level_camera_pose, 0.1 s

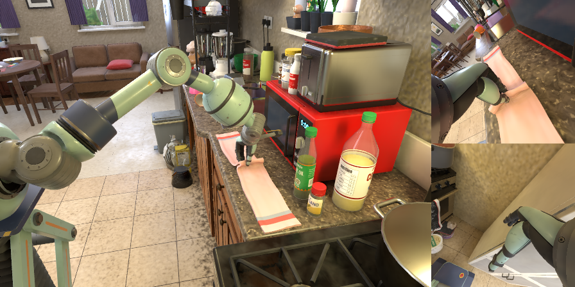R -535 223 181, 0 100 0, 17 0 -98, 96, tips 15 -12 123, 21 106 124, 4 106 125, -13 107 122. L 100 554 865, -2 100 0, 20 0 -98, 0, tips 15 -37 126, 21 -52 126, 3 -51 125, -12 -47 122. Camera 585, -2 48 88, 100 3 0
R366556295500600500517500402096t500500500i500500500m500500500r500500500 L525639466498600500520500402000t500500500i500500500m500500500r500500500

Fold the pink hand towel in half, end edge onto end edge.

R366556295500600500518500402096 L524631468498600500520501402000t504464482i498522490m501509495r500499500
